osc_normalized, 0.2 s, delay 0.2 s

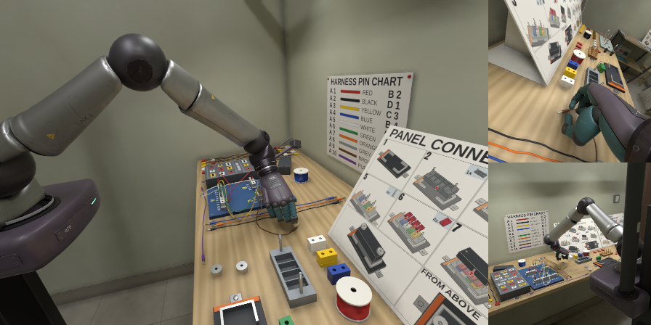R 662 8 28, 23 -2 -97, -9 -100 0, 4, tips 17 33 106, 18 61 108, 7 43 74, -10 40 66, -22 39 59. Base. Camera 482 -495 405, 13 93 -35, 98 -18 -12

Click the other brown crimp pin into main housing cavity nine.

[-0.011, -0.015, -0.003, 0.016, 0.008, 0.209, 0.92, 0.000, 0.000, 0.000, 0.000, 0.000, 0.000, 0.000, 0.000, 0.000, 0.000, 0.000, 0.000, 0.000, 0.000, 0.000, 0.000, 0.000, 0.000]
